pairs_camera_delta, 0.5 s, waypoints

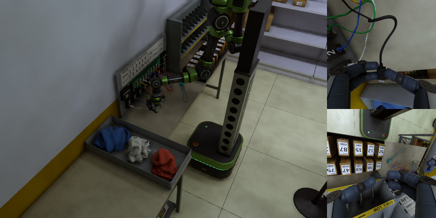R 406 -623 2383, -32 89 32, -21 27 -94, 22, tips 0 -20 130, 12 18 131, -12 19 130. L -96 -1 2036, -34 56 75, 48 79 -37, 10, tips 0 13 126, 12 -14 130, -12 -14 131. Base. Camera 1490, 1 -74 -67

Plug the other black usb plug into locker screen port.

R: position x=+0 y=+0 z=+0 grip=-1 thumb thumb_x=+0 thumb_y=+0 thumb_z=+0 index index_x=+0 index_y=+0 index_z=+0 middle middle_x=+0 middle_y=+0 middle_z=+0 | L: position x=-62 y=-48 z=-21 rotation rx=-9.2 ry=+29.4 rz=+27.7 grip=-10 thumb thumb_x=+0 thumb_y=-10 thumb_z=-5 index index_x=+0 index_y=+12 index_z=-6 middle middle_x=+0 middle_y=+12 middle_z=-6 | base forward=+0 left=+0 turn_left=+0.0
